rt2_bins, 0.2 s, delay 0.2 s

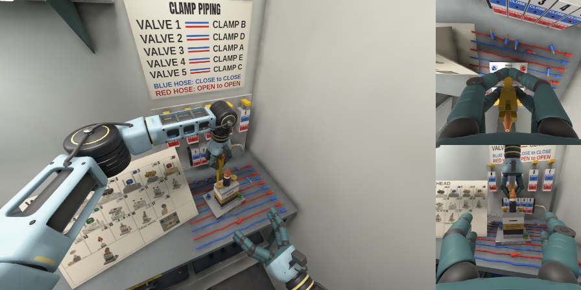R 358 -65 1011, 77 64 7, 64 -77 0, 112, tips 19 -66 131, 19 66 131, -19 66 131, -19 -66 131. L 561 85 1044, 10 10 -99, 68 -73 -1, 0, tips 19 6 130, 19 -5 130, -19 -13 131, -19 13 131. Base. Camera 138 13 1473, 77 12 -62, 16 -99 0

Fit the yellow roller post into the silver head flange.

0 128 128 128 128 128 128 0 128 128 128 128 128 128 128 128 128 128 128 128 127 127 127 128 128 128 255 128 128 128 128 128 128 128 128 128 128 128 128 128 128 128
